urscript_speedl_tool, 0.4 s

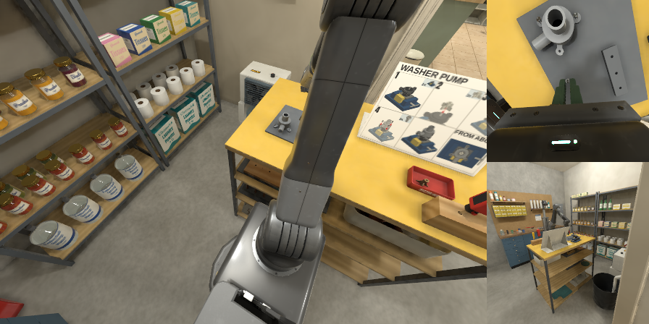R 256 554 561, -10 99 13, 78 0 63, 8. Base. Head 29 54. Camera 1518, 0 81 58, 100 0 0

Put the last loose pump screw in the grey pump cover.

speedl(in_tool([0.102, -0.034, 0.036, -0.10, 0.55, 0.26]), a=5)
rq_move(240)
set_base([0.000, 0.000, 0.000])
set_head([0.00, 0.00])
